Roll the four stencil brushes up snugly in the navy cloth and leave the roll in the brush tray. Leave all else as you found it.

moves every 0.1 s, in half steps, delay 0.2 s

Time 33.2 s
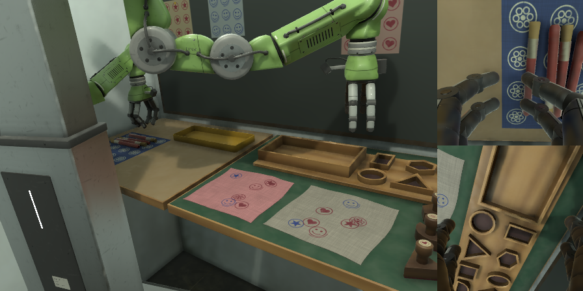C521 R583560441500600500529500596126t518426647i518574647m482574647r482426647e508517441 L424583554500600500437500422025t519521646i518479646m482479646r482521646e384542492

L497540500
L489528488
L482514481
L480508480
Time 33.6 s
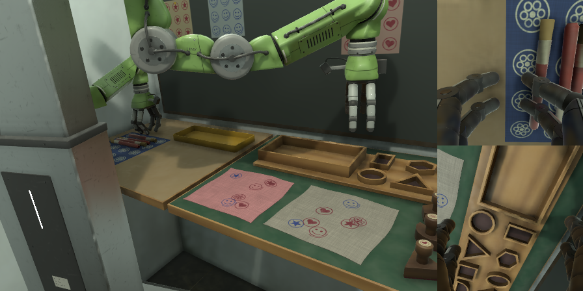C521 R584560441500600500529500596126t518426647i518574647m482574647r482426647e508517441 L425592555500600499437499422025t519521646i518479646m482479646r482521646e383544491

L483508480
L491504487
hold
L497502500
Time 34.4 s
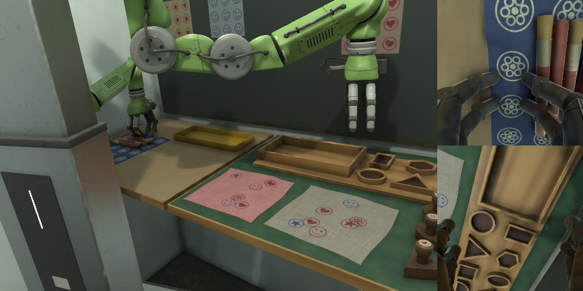C521 R584560441500600500529500596126t518426647i518574647m482574647r482426647e508517441 L422593551500600500437500422025t519520646i518479646m482480646r482520646e381545487

L493502493t500496500i500504500m500504500r500496500
L493502493t500496500i500504500m500504500r500496500
L493502493t500496500i500504500m500504500r500496500
L493500493t500496500i500504500m500504500
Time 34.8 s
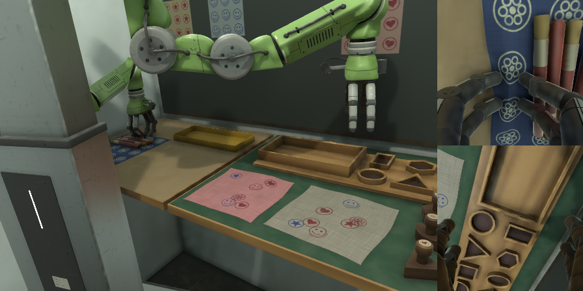C521 R583560441500600500529500596126t518426647i518574647m482574647r482426647e508517441 L421594550500600500437500422016t519516646i518483646m482484646r482516646e380546486

L493500493t500496501i500504501m500504501r500497501
L493502493t500496500i500504500m500504500r500497501
L494502495t500495500i500505500m500504500r500497501
L494502495t500495500i500505500m500505500r500496500
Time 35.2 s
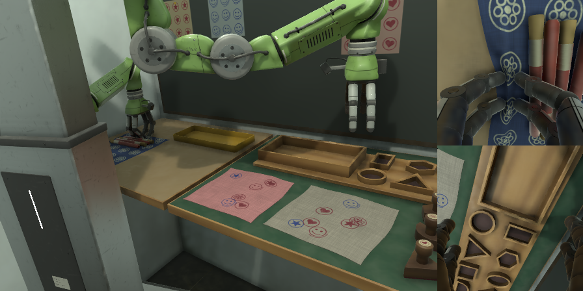C521 R583560441500600500529500596126t518426647i518574647m482574647r482426647e508517441 L420593549500600500437500422007t519510647i518488647m482488647r482511646e379546485

Lt500495500i500505500r500496500
L498500497t500495500i500505500m500505500r500496500
L494488492t500494500i500506500m500506500r500495500
L487470485t500499499i500502499m500507499r500494499
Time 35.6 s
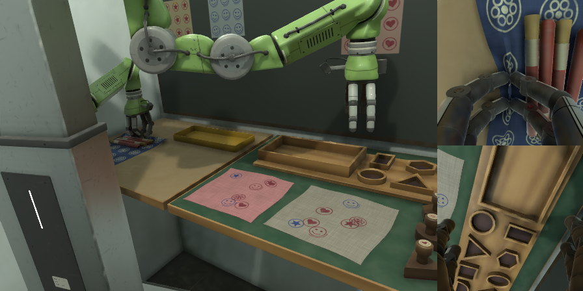C521 R583560441500600500529500596126t518426647i518574647m482574647r482426647e508517441 L420593548500600500437500422000t519507647i518491647m482492647r482507647e379546484

L479456478m500508499r500493499
L474456470t500492496i500510496m500508496r500492496
L469466463t500488495i500514494m500513493r500487493
L467474460t500485494i500518492m500518490r500482490
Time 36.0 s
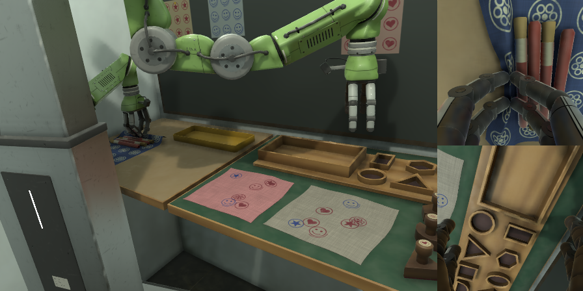C521 R583560441500600500529500596126t518426647i518574647m482574647r482426647e508517441 L417587545500600500437500422000t519507647i518491647m482492649r482508649e377544481

L464488457r500483491
L464502457r500483492
L465514458i500519492m500517492
L470520465
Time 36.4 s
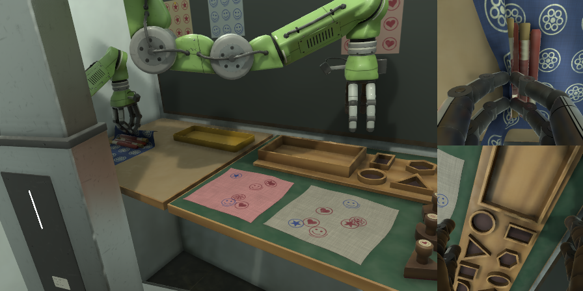C521 R583560441500600500529500596126t518426647i518574647m482574647r482426647e508517441 L410583536500600500437500422000t519506648i518491648m482493648r482507648e371543472

L481518477
L490508490
hold
hold
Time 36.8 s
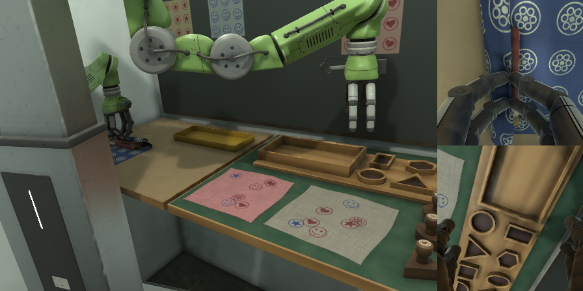C521 R583560441500600500529500596126t518426647i518574647m482574647r482426647e509517441 L405586530500600500437500422000t519506648i518491648m482493648r482507648e368544466

hold
hold
L499498498
L499488498t500494497i500511496m500509496r500491496
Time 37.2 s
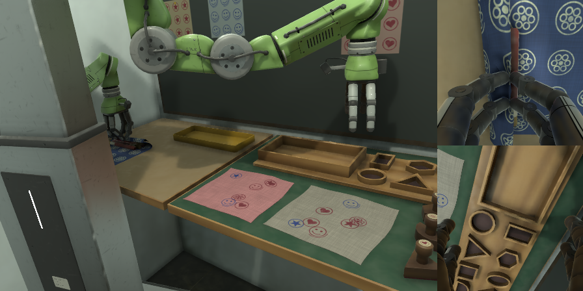C521 R583560441500600500529500596126t518426647i518574647m482574647r482426647e508517441 L405586530500600500437500422000t519506648i518491648m482493648r482507648e368544466

L497476500t500522503i500482503m500480503r500520503
L498468501t500550502i500452501m500451502r500549502
L500468503500506500500t500553500i500449500m500447500r500553500
L508478511500536500500t500539496i500458496m500458496r500542496
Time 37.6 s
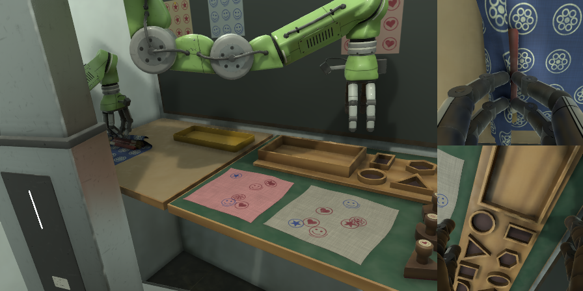C521 R583560441500600500529500596126t518426647i518574647m482574647r482426647e508517441 L405582530500600500437500422035t519527651i518476651m482476651r482524651e368543467

L515490521500572500500t500519495m500479495
L521498529500592500500
L522500531500598500500
L523500528500600500500
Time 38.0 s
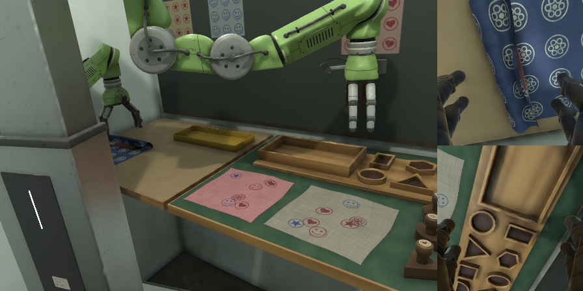C521 R583560441500600500529500596126t518426647i518574647m482574647r482426647e508517441 L408579534500600500411500455115t519566647i518435647m482435647r482564647e371540471

L521498527500600500500t500499500
L521498527502600499500
L520502528502596499500
L517518524502578499500
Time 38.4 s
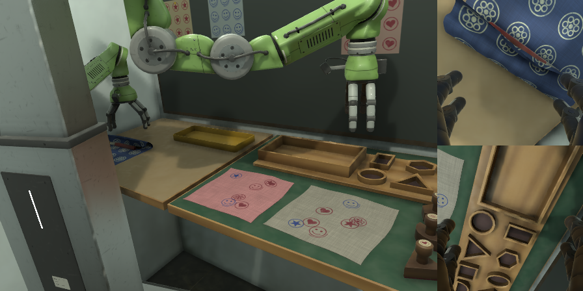C521 R583560441500600500529500596126t518426647i518574647m482574647r482426647e508517441 L413579540499600499403500525116t519566646i518434647m482434647r482565647e374537478

L514532520500554500500
L503540505500528500500
L491534491
L477514475
